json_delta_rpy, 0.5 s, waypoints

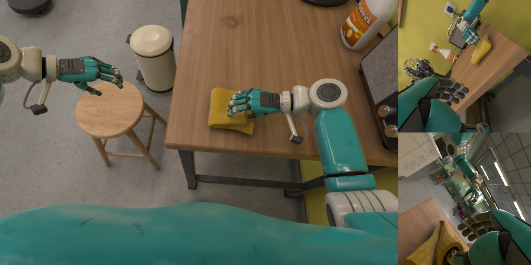R 325 -59 40, 5 58 -82, -2 82 58, 25, tips 10 13 82, 14 48 83, 2 48 83, -8 49 80, -18 50 72. L 345 216 79, 19 -26 -95, -29 91 -31, 42, tips 10 -5 82, 14 -57 83, 3 -57 83, -8 -57 80, -18 -58 72. Camera 107 6 414, 41 3 -91, 8 -100 0

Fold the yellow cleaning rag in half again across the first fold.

{"right": {"position": {"x": -0.3, "y": -3.6, "z": -0.4}, "grip": 0.14, "thumb": {"thumb_x": 0.1, "thumb_y": 7.3, "thumb_z": 0.1}, "index": {"index_x": 0.0, "index_y": -9.1, "index_z": 0.1}, "middle": {"middle_x": 0.0, "middle_y": -9.6, "middle_z": 0.1}, "ring": {"ring_x": 0.0, "ring_y": -9.7, "ring_z": 0.0}, "little": {"little_x": -0.1, "little_y": -8.8, "little_z": 0.0}}, "left": {"position": {"x": 0.0, "y": 0.1, "z": 0.0}, "grip": 0.67, "thumb": {"thumb_x": 0.0, "thumb_y": 0.5, "thumb_z": -0.2}, "index": {"index_x": 0.0, "index_y": 0.1, "index_z": 0.0}, "middle": {"middle_x": -0.7, "middle_y": -0.2, "middle_z": 0.0}, "little": {"little_x": 0.0, "little_y": -1.4, "little_z": -0.8}}}
